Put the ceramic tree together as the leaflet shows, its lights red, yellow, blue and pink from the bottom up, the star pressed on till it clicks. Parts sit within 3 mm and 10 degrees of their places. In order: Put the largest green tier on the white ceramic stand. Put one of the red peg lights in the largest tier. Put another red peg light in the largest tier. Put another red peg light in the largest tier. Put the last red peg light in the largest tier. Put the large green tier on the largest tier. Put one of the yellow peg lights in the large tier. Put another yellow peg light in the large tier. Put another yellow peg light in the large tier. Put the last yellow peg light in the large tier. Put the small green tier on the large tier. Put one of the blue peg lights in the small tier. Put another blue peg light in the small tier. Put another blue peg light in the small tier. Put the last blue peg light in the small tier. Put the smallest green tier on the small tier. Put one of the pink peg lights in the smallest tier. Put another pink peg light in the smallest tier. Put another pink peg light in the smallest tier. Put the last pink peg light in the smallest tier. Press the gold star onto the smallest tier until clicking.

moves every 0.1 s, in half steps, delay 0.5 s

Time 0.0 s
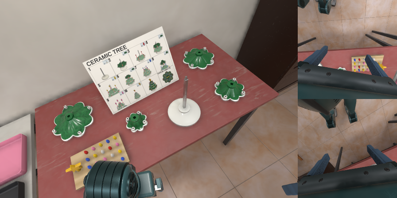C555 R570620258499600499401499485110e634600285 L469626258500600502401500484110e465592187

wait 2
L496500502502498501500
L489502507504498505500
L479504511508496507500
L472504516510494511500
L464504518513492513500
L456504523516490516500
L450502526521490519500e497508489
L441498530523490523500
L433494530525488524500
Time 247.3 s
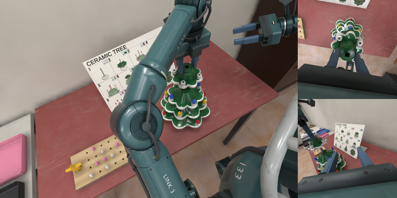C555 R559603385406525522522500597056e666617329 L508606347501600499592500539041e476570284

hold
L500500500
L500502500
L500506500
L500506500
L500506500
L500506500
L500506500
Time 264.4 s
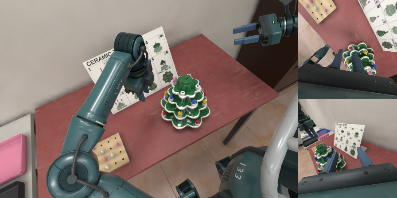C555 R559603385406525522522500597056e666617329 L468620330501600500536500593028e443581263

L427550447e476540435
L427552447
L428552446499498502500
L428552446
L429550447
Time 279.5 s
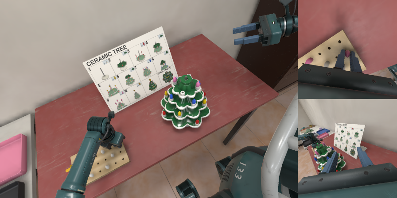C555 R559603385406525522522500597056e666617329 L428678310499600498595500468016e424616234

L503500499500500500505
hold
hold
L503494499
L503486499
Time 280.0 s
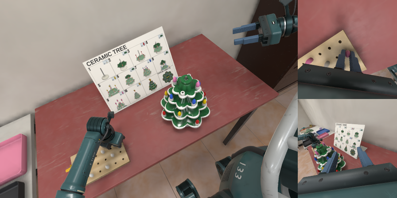C555 R559603385406525522522500597056e666617329 L428678310499600499595500468014e424616234

L503472499
L502462501
L502452501
L501442503
L508426507
L518414513
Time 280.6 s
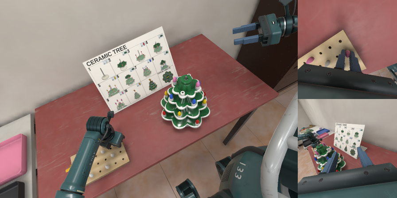C555 R559603385406525522522500597056e666617329 L428676310499600499595500468014e424616234

L534416525498502499500
L549424538
L559428549500502500500
L564432552500502500500
L567432551500504500500e529452566
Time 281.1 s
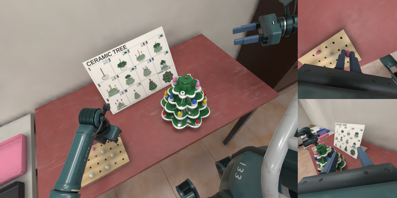C555 R559603385406525522522500597056e666617329 L429660311500600499595500468014e424612234

L567432551
L565432550
L565434550500502500500
L564436549e549448559
L568434550500502500500e559440553
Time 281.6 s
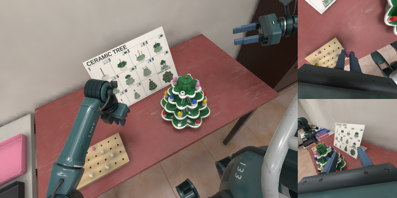C555 R559603385406525522522500597056e666617329 L443641322500600498594499466014e427603248

L566434549500502500500e563446551
L566438549e571448549
L573446550501502498500e574454548
L580456550
L586470546502502501500
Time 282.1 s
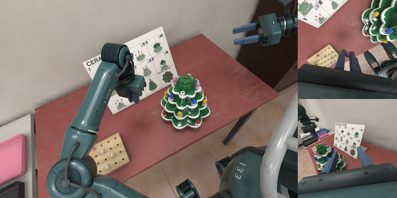C555 R559603385406525522522500597056e666617329 L461623335500600498593499464014e438591265

L593482543
L597490541
L596494538
L590498537
L581504532
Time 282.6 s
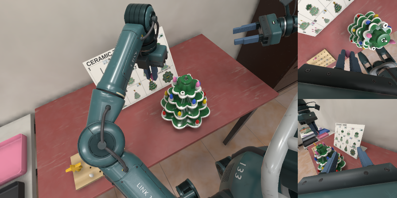C555 R559603385406525522522500597056e666617329 L480609348500600498593499463014e457578279

L561518522
L541534513
L520544502
L508546495
L501536494
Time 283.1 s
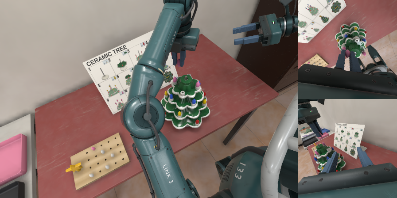C555 R559603385406525522522500597056e666617329 L504607358500600498593500463014e477577291

L500524496
L501510498
hold
L500500500
hold
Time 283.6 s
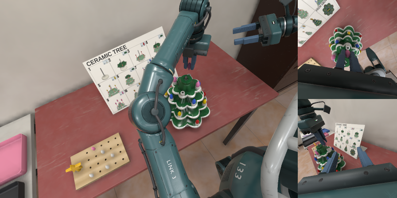C555 R559603385406525522522500597056e666617329 L512616360499600498593500463014e481580295

hold
L501506498
L500510496
L500514496
L501512498
L500514500
L500514500
L500514500
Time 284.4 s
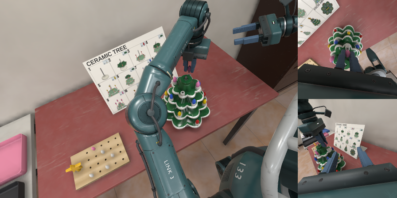C555 R559603385406525522522500597056e666617329 L513619359500600498593500463014e478581295

L500512500
L500512500e499498497
L500510500
L500506500
hold
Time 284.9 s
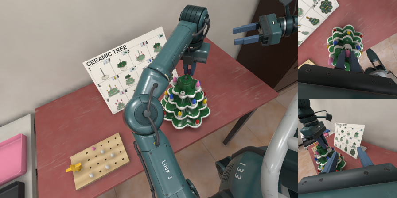C555 R559603385406525522522500597056e666617329 L513622359500600498593500463014e477582295

hold
L500502500500500500514
hold
hold
hold
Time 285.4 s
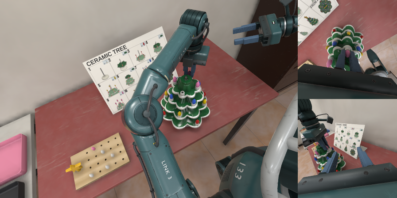C555 R559603385406525522522500597056e666617329 L513625359500600499593500463014e476582294

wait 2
L500492500
L500484500
L500474500
L500470500
L500468500
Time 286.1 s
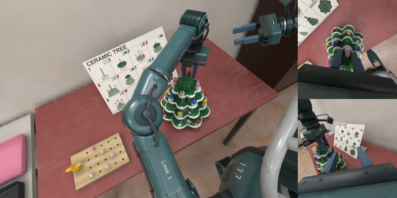C555 R559603385406525522522500597056e666617329 L513625359500600499593500463028e476582294

L500466500
L500458500
L497452498
L485450494
L465456489
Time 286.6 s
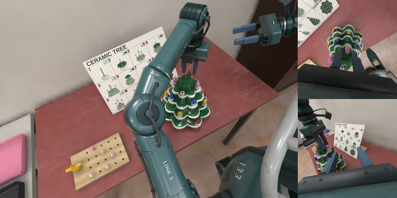C555 R559603385406525522522500597056e666617329 L513620359500600499593500463028e478581294

L438476479
L415496471
L401508467500498500500
L398510465
L397512462
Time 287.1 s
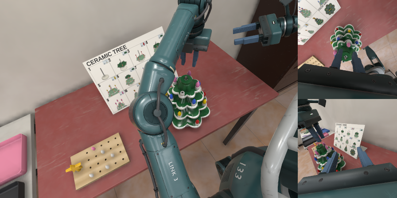C555 R559603385406525522522500597056e666617329 L511608358500600498593500462028e482578293

L401516460e430508449
L403526459497498501500e434512447
L408534459
L411544459500498500500
L413550458
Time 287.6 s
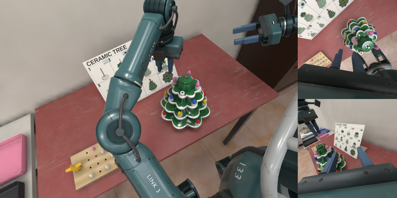C555 R559603385406525522522500597056e666617329 L487608350500600499593500463028e465577284

L414554456
L416556457
L417556456500498500500
L417556456e464534444
L416556457e469532447
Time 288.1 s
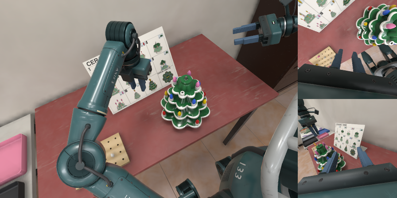C555 R559603385406525522522500597056e666617329 L463616339500600499594500465028e447582270

L418552458
L415554455
L415554455499498502500
L417554456
L418554458500498500500
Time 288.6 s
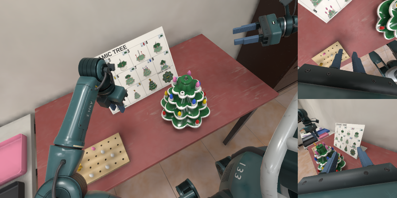C555 R559603385406525522522500597056e666617329 L440631328500600499594499466028e434592255

L416556457
L418554458
L431552464e495518474
L446552470499498502500
L469554482
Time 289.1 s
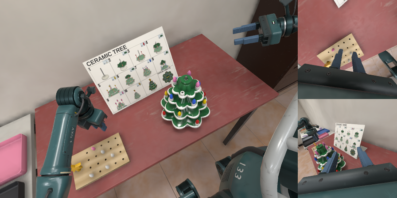C555 R559603385406525522522500597056e666617329 L419645316500600498594500466028e427602242

L488558493
L497550498
L500540500
L500536500
L502534501
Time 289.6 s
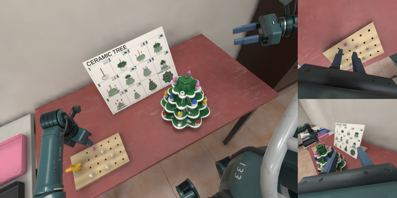C555 R559603385406525522522500597056e666617329 L401659307500600498595500467028e425608234

L500534500
L500532500
L500528500
L502520501
hold
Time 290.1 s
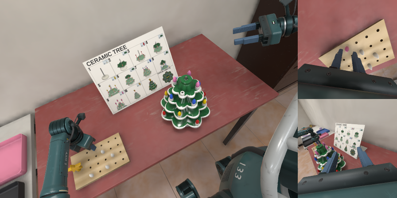C555 R559603385406525522522500597056e666617329 L400671306500600498595500467028e424612234

L500504500
hold
hold
L500500500500500500496
hold
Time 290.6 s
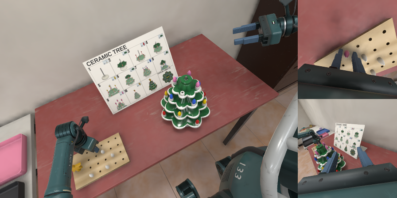C555 R559603385406525522522500597056e666617329 L400678306500600498595500468028e424615234

L500500500500500500496
L500500500500500500496
hold
L500500500500500500496
hold
L500500500500500500496
hold
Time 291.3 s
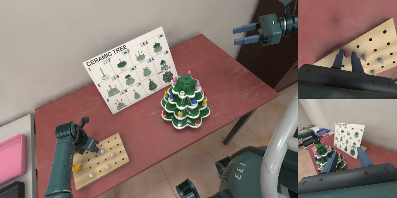C555 R559603385406525522522500597056e666617329 L400678306500600498595500467023e424615234

L503500499500500500496
hold
L503500499501500498496
L503500499499500497505
hold
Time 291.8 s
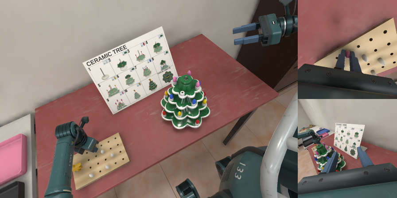C555 R559603385406525522522500597056e666617329 L400678307499600498595500468014e424615234

hold
L502492501
L502484501
L502472501
L502462501
L500448500
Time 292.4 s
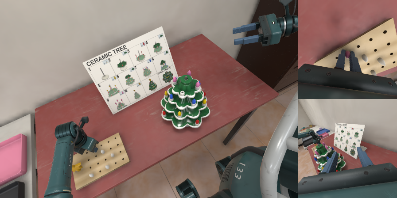C555 R559603385406525522522500597056e666617329 L400678307500600498595500468014e424615234

L501438498
L512426503e504472500
L530418508500502500500
L556424515
L578436521
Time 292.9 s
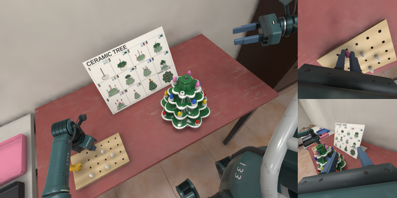C555 R559603385406525522522500597056e666617329 L400672307500600498595499468014e424614234

L591448523500502500500
L594450525
L594450525500502500500e510468527
L592452524e514464531
L592452524498502499500e515464534
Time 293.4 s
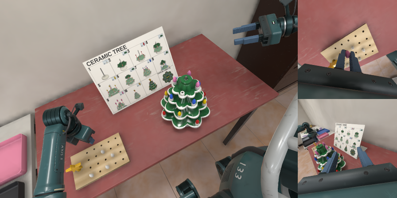C555 R559603385406525522522500597056e666617329 L408653309500600499594500467014e425607234

L592452524e517464538
L592450524500502500500e520462540
L592450524e524462542
L592450524501502498500e527460544
L594452525e533458547
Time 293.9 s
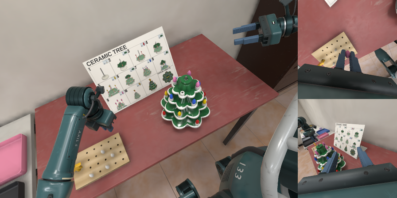C555 R559603385406525522522500597056e666617329 L433640315499600499594500465014e427600240

L591452526500502500500e539460548
L591452526500502500500e542460551
L593456527e547460551
L596462531501502498500e553462552
L597474536
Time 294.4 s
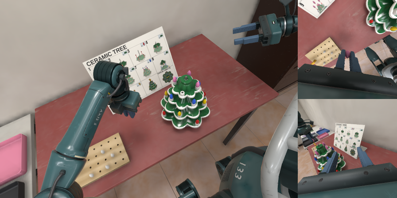C555 R559603385406525522522500597056e666617329 L457627322499600499593500464014e433590251

L596482538
L590494540
L583502537
L562514529
L540522519
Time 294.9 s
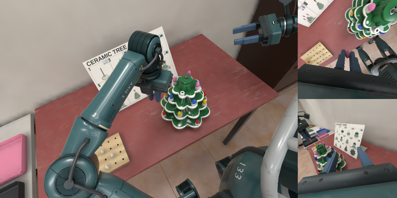C555 R559603385406525522522500597056e666617329 L482615329499600498593500462014e445579264

L517524510500500500500
L505520503
hold
hold
L500500500
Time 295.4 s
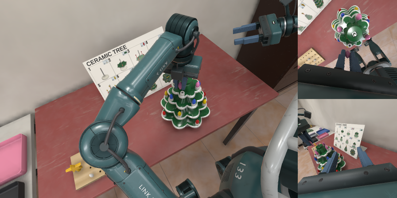C555 R559603385406525522522500597056e666617329 L502616338499600498593500462014e459576278

hold
L500502500
L500506500
L499510497
L499514497
L498514499
L500514500
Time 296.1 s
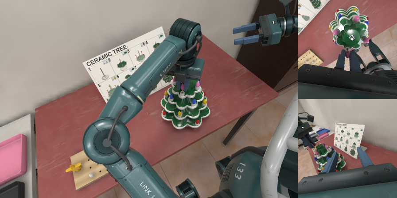C555 R559603385406525522522500597056e666617329 L504619339499600498593500462014e460577280

L500512500e499498497
L500512500
L500512500
L500512500
L500510500
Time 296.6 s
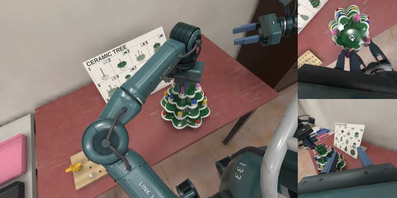C555 R559603385406525522522500597056e666617329 L504622338499600498593500462014e459578280

hold
hold
L500502500500500500515
L500502500500500500514
hold
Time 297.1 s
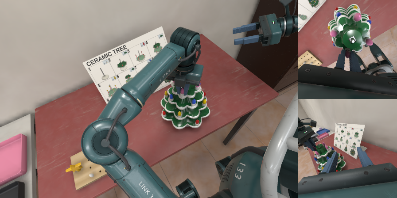C555 R559603385406525522522500597056e666617329 L504625339499600498593500462014e458578280

hold
hold
hold
L500492500
L500484500
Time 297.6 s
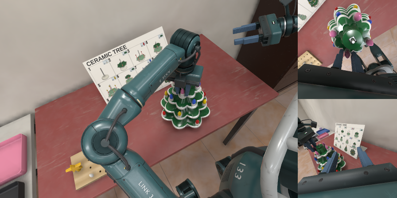C555 R559603385406525522522500597056e666617329 L504626338499600498593500462027e458578280

L500476500
L500472500
L500468500
L500466500
L498462499
L493460496500502500500
L469476486500508500500
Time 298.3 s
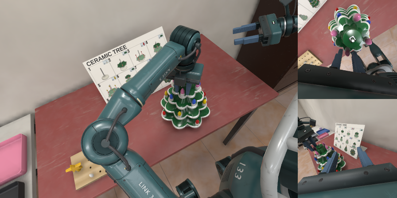C555 R559603385406525522522500597056e666617329 L504623339499600499593500462028e459577279

L441494474500514500500
L419510464500520500500
L410516456500522500500e433522444
L406520454500522500500e434526438
L407520457500520500506e441530439
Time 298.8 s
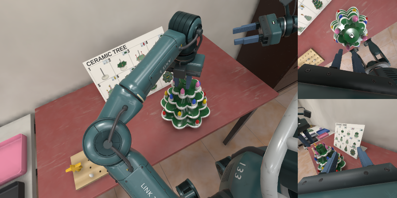C555 R559603385406525522522500597056e666617329 L503613338499600499592500462028e461575279

L406524458497520501500
L406526458499518502500
L409528458500516500500
L407528457500516500500
L408530459499514502500
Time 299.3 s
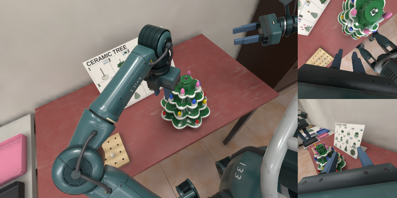C555 R559603385406525522522500597056e666617329 L484615329499600499585500447028e446579266

L408528459499514502500e475534441
L409528458500514500500e477534440
L407528457500516500500e480536444
L406530458500516500500e484536449
L408530459499514502500
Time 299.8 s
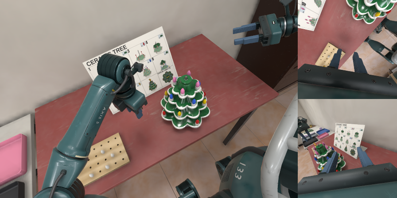C555 R559603385406525522522500597056e666617329 L459622318499600499575500434034e433590251

L406528458499514502500
L407530457500514500500
L407530457500514500500
L408530459499516502500
L410530460499516502500
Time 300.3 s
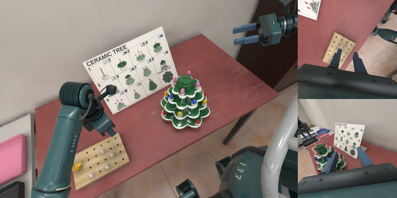C555 R559603385406525522522500597056e666617329 L435630308499600499565500424034e427600235

L409532462500514500500
L415532463500514500500
L426532468499512502500
L444534476501508503500
L464536483501506503500
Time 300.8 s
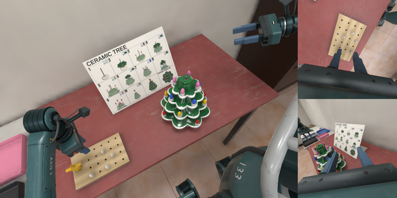C555 R559603385406525522522500597056e666617329 L411637297499600499555500416034e425608225

L478540489
L487544495500502500500
L494546499
L498544499e501504491
L498544499
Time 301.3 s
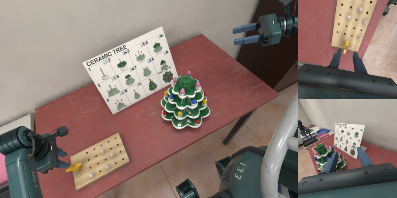C555 R559603385406525522522500597056e666617329 L391646288499600499545500411034e425613222

L499542502
L500534500
L500520500
L500510500
hold
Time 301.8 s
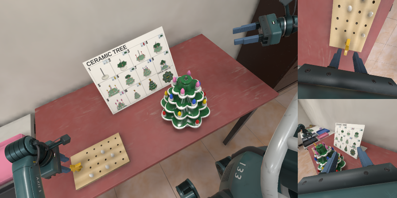C555 R559603385406525522522500597056e666617329 L388657286499600499543500410034e425615220

hold
hold
hold
L500506500
L500514500
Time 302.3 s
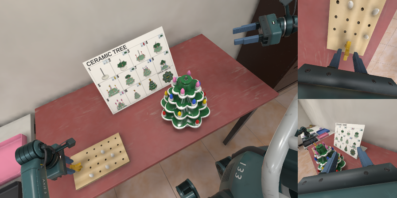C555 R559603385406525522522500597056e666617329 L388665286499600499543500410034e425617219

L500522500
L498524499
L498524499
L498520499
L499510502
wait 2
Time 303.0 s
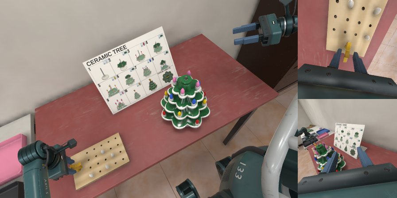C555 R559603385406525522522500597056e666617329 L388667286499600499543500410034e425617219

hold
L500500500500500500466
hold
hold
hold
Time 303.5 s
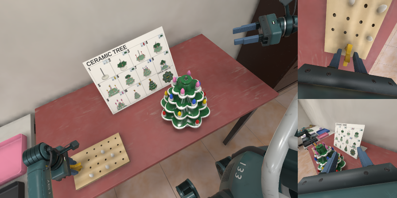C555 R559603385406525522522500597056e666617329 L387671286499600499543500410034e425618219

hold
hold
hold
hold
L500496500
L500490500
